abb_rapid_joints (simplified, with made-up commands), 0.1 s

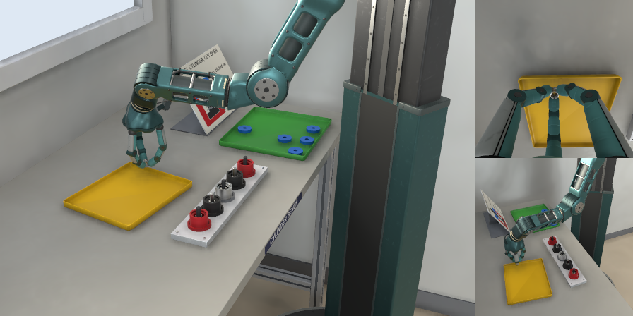R joints 45 20 76 -34 -73 -121, 359 -362 865, 0 0 -100, 18 98 0, 10, tips 0 -12 152, 12 7 152, -11 7 152. Torso joints 781. Base. Camera 1043 892 1576, -55 -71 -45, -79 61 1
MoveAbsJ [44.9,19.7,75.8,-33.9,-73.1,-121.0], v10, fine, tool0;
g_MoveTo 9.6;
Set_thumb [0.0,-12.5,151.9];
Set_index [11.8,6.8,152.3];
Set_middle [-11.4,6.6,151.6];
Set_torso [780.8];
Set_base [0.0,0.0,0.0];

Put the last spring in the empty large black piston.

MoveAbsJ [45.6,13.7,89.0,-32.6,-79.7,-125.0], v600, fine, tool0;
g_MoveTo 0.0;
Set_thumb [0.0,-4.6,147.9];
Set_index [0.5,0.2,146.2];
Set_middle [-1.7,1.3,145.8];
Set_base [0.1,0.0,0.0];
